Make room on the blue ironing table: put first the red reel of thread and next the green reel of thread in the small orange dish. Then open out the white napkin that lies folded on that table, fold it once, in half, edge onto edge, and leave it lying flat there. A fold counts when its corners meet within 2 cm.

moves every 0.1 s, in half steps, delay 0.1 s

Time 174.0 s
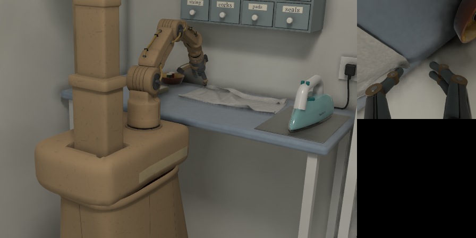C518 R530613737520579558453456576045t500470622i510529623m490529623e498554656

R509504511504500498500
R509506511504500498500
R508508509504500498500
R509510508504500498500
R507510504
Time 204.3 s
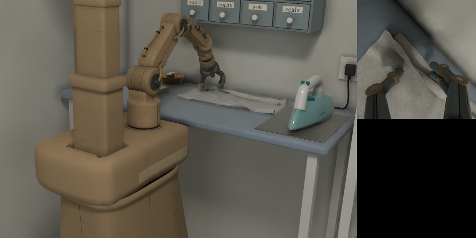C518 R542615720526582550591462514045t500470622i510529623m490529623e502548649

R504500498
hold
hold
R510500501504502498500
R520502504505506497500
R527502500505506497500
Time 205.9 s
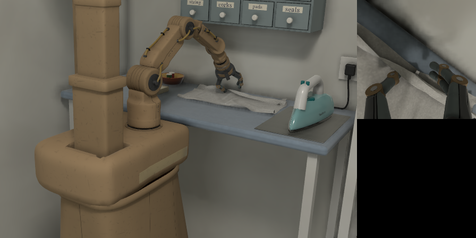C518 R560615713537578550591458498045t500470622i510529623m490529623e508550647

R508500497
R503500500
hold
R503500497
R511498494500502500500
R519498488500504500500
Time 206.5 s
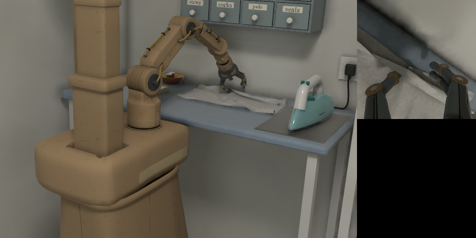C518 R563615711539578549590458495045t500470622i510529623m490529623e509550646

R526500483500506500500
R530502481500508500500
R531504480500508500500
R533504478499508501500
R531504477499510501500
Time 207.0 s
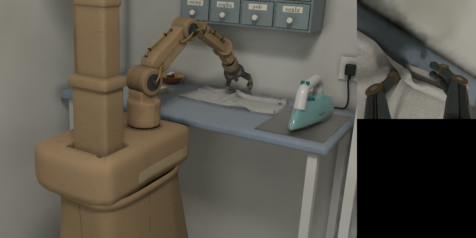C518 R570615707542578547590458490045t500470622i510529623m490529623e511551645

R533504475499510501500
R533504475499508501500
R533502475499508501500
R531502477500508500500
R533500475500508500500
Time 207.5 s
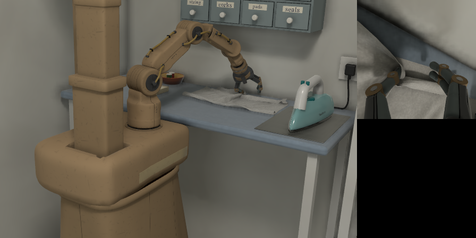C518 R578616701544579543590459483045t500470622i510529623m490529623e515553644

R533498475500510500500
R531500474500510500500
R531500474499508499500
R531500474500508497500
R528500477501508499500
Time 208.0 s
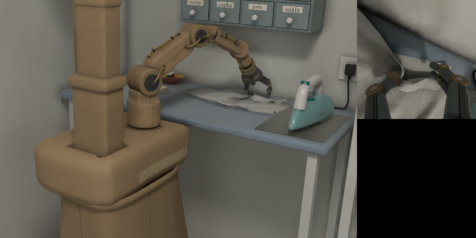C518 R587616694547579539588459476045t500470622i510529623m490529623e519556642

R526500480501508499500
R515500489
hold
R501500499
hold
R499500499
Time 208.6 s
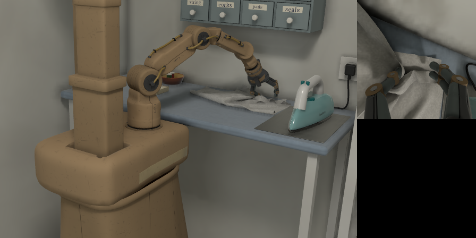C518 R591616690550578537586458471045t500470622i510529623m490529623e520557640

R491498498
R483494498
R480488496
R480482493
R480468490
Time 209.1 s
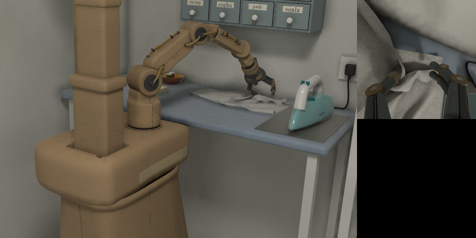C518 R588613689550578537586458471045t500470622i510529623m490529623e518553639

R481454486
R480452477
R481458467
R483468456
R484478449
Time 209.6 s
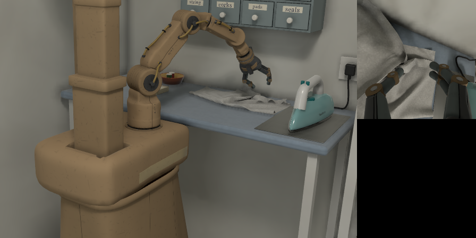C518 R582602683550578537586458472045t500470622i510529623m490529623e511544634

R483484444
R483484444
R486486450
R489488458
R494494476
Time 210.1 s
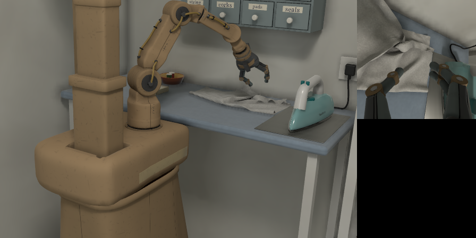C518 R577598668550578538586458471045t500470622i510529623m490529623e504537626

hold
hold
hold
hold
hold
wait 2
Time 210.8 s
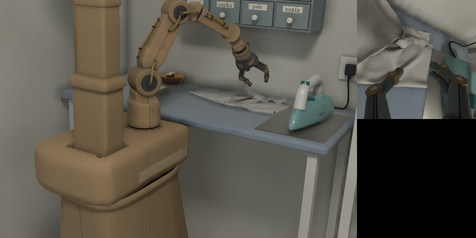C518 R577597667550578537586458471045t500470622i510529623m490529623e503536624

hold
R524512503506510500500t500505500i500495500m500495500
R551524505511520499500
R567532506516528500500t500505500
R574536507517530499500t500503499i500498500
R574536507518530497500t500507498i500495499m500495499
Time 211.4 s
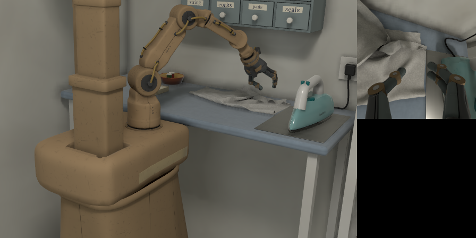C518 R587602668556575536581462455036t500474622i510525623m490525623e509540627

R568534507517528499500t500502500i500499500m500499500
R550532507513518498500t500499500
R533530505507510498500t500497501
R520528504
R516528506501502499500
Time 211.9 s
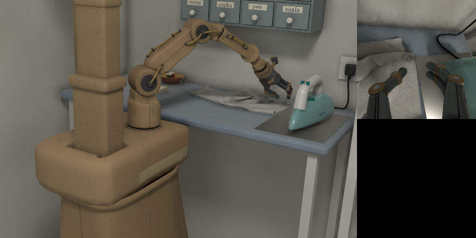C518 R601611669562571533571467438033t500476622i510523623m490523623e520550631

R513528506
R510526504
R506516502
hold
hold
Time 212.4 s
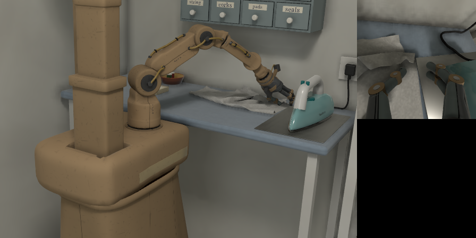C518 R604617670563570533570467437033t500475622i510523623m490523623e523555632

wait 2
R506500502
R512500505
R513500509
R513500512
R512500513
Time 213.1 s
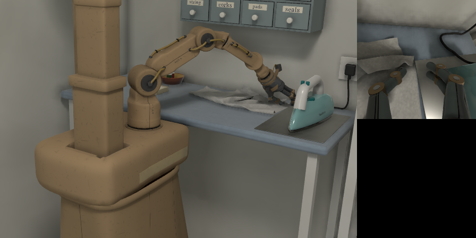C518 R606617672563570533570467437033t500475622i510523623m490523623e525557633

R511500512
R508500509
R506500508
R503500505
hold
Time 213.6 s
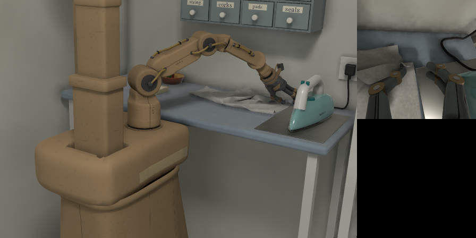C518 R608617675563570533570467437033t500475622i510523623m490523623e526561635

hold
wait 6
R503498500
R504494501
R504492501499500501500
R504490501
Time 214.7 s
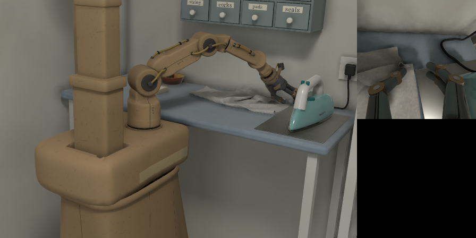C518 R608616675563570533570467437033t500475622i510523623m490523623e526561635

R504492504
hold
R503498503
hold
R500500500
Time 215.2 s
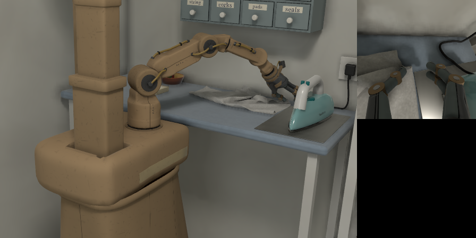C518 R609614676562571533571467437033t500475622i510523623m490523623e527562635

hold
hold
hold
R503502505
R508502509
R509504514
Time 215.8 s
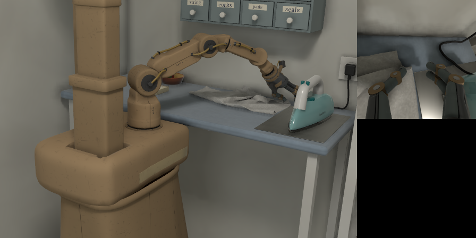C518 R609615676562571533571467437033t500475622i510523623m490523623e527563635

R511506515
R509508514
R508508512
R506508508
R504508504
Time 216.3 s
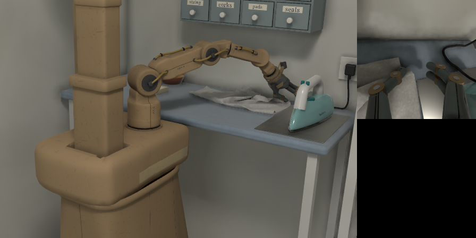C518 R611616680562571533571467437033t500475622i510523623m490523623e529570638

hold
hold
hold
hold
R496486499
R491474498
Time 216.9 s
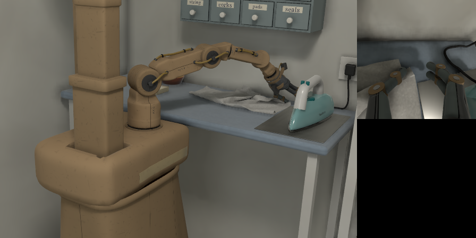C518 R612617680562571533571467437033t500475622i510523623m490523623e529571638

R487470494
R487472491
R493482493
hold
hold
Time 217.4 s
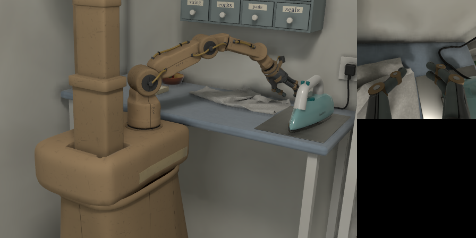C518 R609611679562571533571467437033t500475622i510523623m490523623e526563637

hold
hold
R481496512506502502500
R456492525510506506500
R437488535515510510500
R429484541518510513500
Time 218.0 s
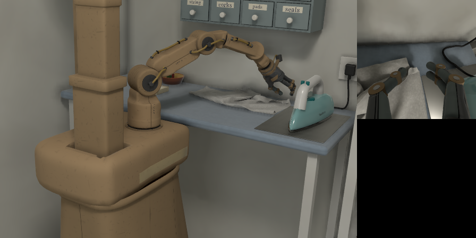C518 R605610682562571534570471435033t500475622i510523623m490523623e524559637

R425484543518510516500
R425486543518510516500
R423486544516510515500
R423488544514506515500
R423492544509500514500
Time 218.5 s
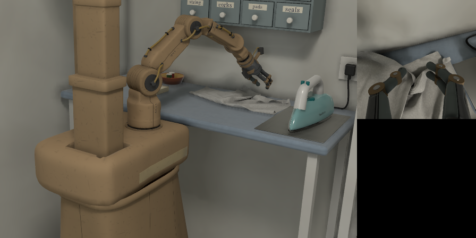C518 R584605693557572540565491425033t500475622i510523623m490523623e512548639

R422498543505494512500
R423502541499486510500
R423504541496482507500
R422506543495480506500
R425506543496478504500
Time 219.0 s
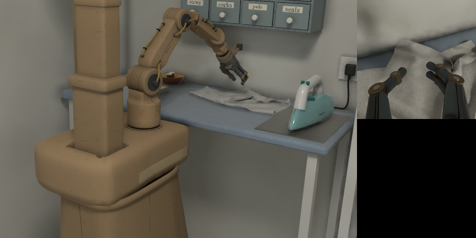C518 R562605705547576546571499429033t500475622i510523623m490523623e504543641

R430510540496480504500
R440516535495482506500
R451522528495484506500
R463526523495488506500
R471528520495490506500
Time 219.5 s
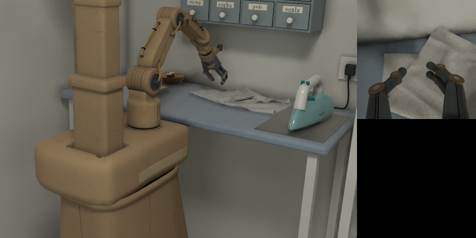C518 R544608715536580549582499442033t500475622i510523623m490523623e499543645

R477528517495492506500
R488516511
hold
R501500499
hold
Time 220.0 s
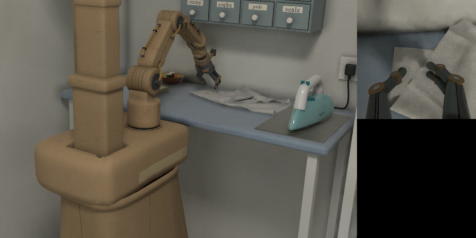C518 R539614719530582548585500447033t500475622i510523623m490523623e498546648

R501502499499500501500
R503512497
R504524496
R501524496
R499516499
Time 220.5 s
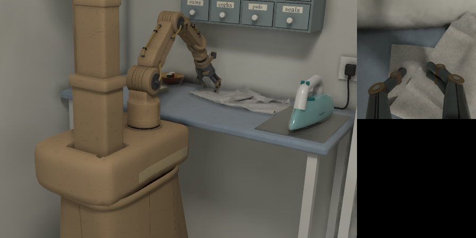C518 R539617718530583547585500447033t500475622i510523623m490523623e499547649

R487508497497496503500
R476502494496494504500
R468502493495494503500
R468504493495494503500
R468502491496494504500
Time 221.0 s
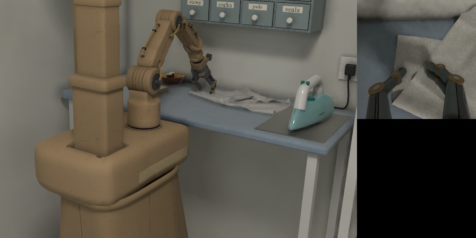C518 R533618717527585546587499450034t500475622i510523623m490525623e498546649

R470502489495494506500m500498500
R470502489493494505500
R469504486495494503500
R471502485496496504500m500497500
R474502487496496504500
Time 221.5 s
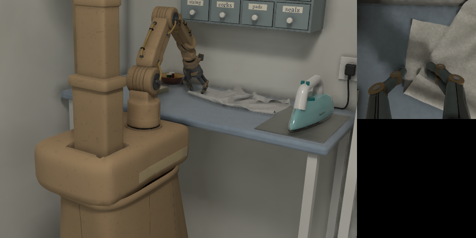C518 R525618714522587543589499455034t500475622i510523623m490525623e494543647

R485502492m500497501
R496502496
R500502497499500501500
R501504499
Rm500499500
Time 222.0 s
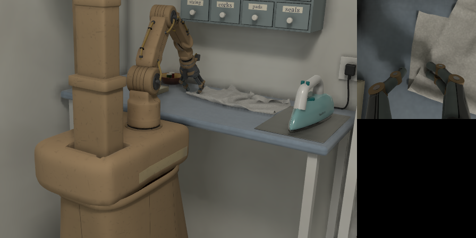C518 R521618712521588542590500456033t500475622i510523623m490523624e493541646

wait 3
R490502494497498503500
R478502486496496504500m500499500
R475502483495494503500m500500499
R476502482m500501500
R476500482496496504500m500501500
